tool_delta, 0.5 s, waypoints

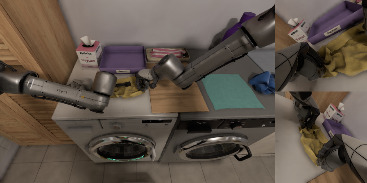R 26 513 461, -2 100 2, -72 -3 69, 0, tips 18 48 132, 25 60 135, 6 59 134, -11 57 131. L -144 534 453, -3 100 6, 35 7 -93, 0, tips 18 -46 132, 24 -61 134, 7 -60 134, -11 -58 132. Base. Head 0 49. Camera 548, 0 75 66, 100 0 0

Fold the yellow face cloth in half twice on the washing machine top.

R505503482501500529500t501512495i498491497m500497499r500500500 L486491465496501516500t500488496i498510497m499503499r500501500 B500500500
